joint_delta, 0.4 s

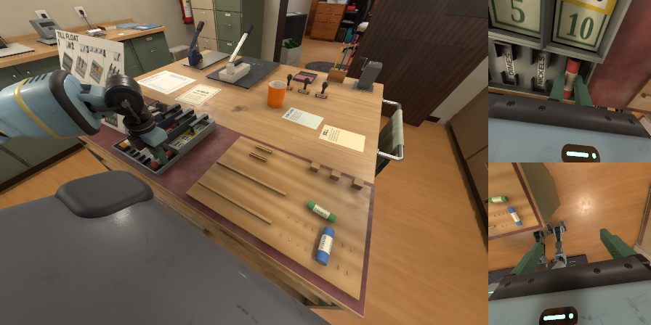R joints 25 127 36 126 137 -90 49, 322 -288 258, 0 0 -100, 0 -100 0, 110. L joints 120 94 -92 126 -91 89 31, 351 452 20, 0 0 -100, 0 -100 0, 19. Torso joints 383. Base. Head 32 49. Camera 189 41 402, 56 35 -75, 52 -85 0

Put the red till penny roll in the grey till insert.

L499500499500499498500515 E499500
